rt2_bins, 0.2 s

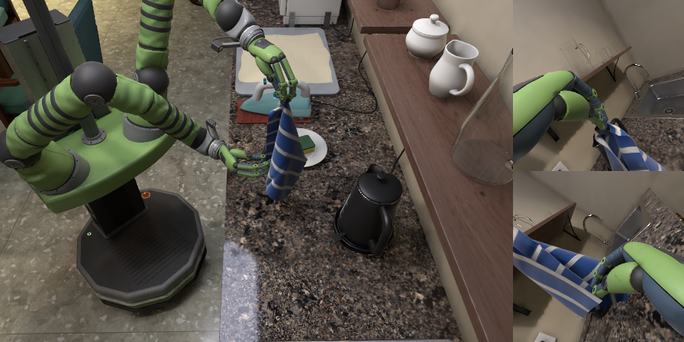R 603 267 174, 72 69 0, 69 -72 0, 12, tips 15 29 147, 23 55 143, 6 56 143. L 638 271 418, 57 -5 -82, -82 7 -57, 0, tips 13 -36 146, 22 -45 142, 6 -48 142. Camera 1096 -303 991, -45 47 -76, 72 70 1

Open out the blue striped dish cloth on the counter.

0 128 128 128 128 128 128 234 128 131 127 128 128 128 128 127 128 128 128 128 128 128 128 255 128 128 128 128 128 128 128 128 128
